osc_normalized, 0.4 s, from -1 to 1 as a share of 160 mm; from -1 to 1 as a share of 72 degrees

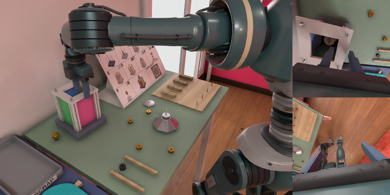R 357 -215 383, 0 0 -100, 0 -100 0, 110. L 273 624 167, 0 0 -100, -74 -67 -1, 42. Base. Camera -458 493 614, 82 -12 -55, -15 -99 0

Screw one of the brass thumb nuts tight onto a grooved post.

[0.000, 0.000, 0.000, 0.000, 0.000, 0.000, -1.00, -0.017, -0.025, 0.135, -0.001, 0.001, 0.044, 0.23, 0.000, 0.000, 0.000]
